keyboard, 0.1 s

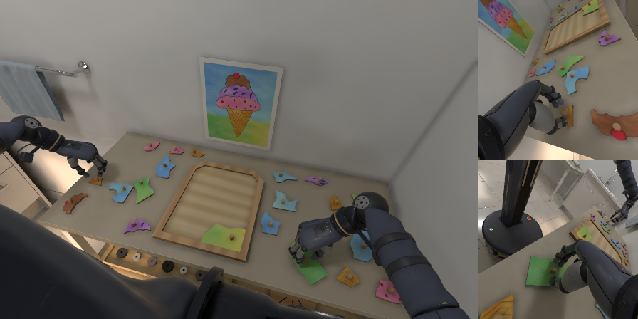R 208 627 288, 0 100 0, -99 0 -10, 25, tips 15 27 124, 23 67 125, 7 66 125, -10 40 66, -21 39 59. L -482 609 562, 1 100 0, -96 1 -26, 25, tips 15 -27 124, 23 -67 125, 6 -67 125, -10 -40 66, -21 -39 60. Base. Camera 656, 2 68 73, 100 -4 0

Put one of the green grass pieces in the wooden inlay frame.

R> f2 x1 L> x1
